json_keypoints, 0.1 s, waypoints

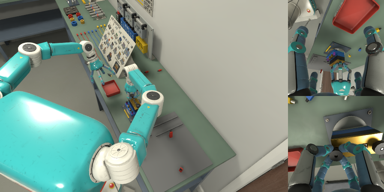R 554 -67 106, 2 0 -100, -100 8 -2, 19, tips 0 -16 122, 17 0 122, 0 16 121, -16 0 122. L 568 137 168, -8 -44 -90, 81 49 -32, 126, tips 0 73 123, 73 0 123, 0 -73 123, -73 0 123. Base. Camera -145 -409 1057, 59 22 -77, 39 -92 3
{"right": {"points": [551.6, -67.2, 226.2, 573.4, -68.4, 106.6, 534.4, -65.3, 105.8], "thumb": [0.0, -16.1, 122.1], "index": [16.8, 0.0, 121.6], "middle": [0.0, 16.4, 121.4], "ring": [-15.8, 0.0, 121.9]}, "left": {"points": [577.7, 189.6, 275.4, 626.8, 173.3, 144.8, 508.4, 101.2, 191.0], "thumb": [0.0, 72.7, 123.1], "index": [72.8, 0.0, 123.1], "middle": [0.0, -72.8, 123.1], "ring": [-72.8, 0.0, 123.1]}, "base": [0.0, 0.0, 0.000]}

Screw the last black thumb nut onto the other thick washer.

{"right": {"points": [550.0, -66.6, 224.1, 558.9, -77.7, 104.3, 544.9, -57.2, 103.9], "thumb": [0.0, 3.3, 110.3], "index": [-9.3, 0.0, 105.5], "middle": [0.0, -10.1, 103.9], "ring": [11.5, 0.0, 103.3]}, "left": {"points": [577.3, 188.2, 275.3, 626.6, 172.2, 144.8, 507.7, 100.6, 190.4]}, "base": [-0.7, -0.1, 0.001]}
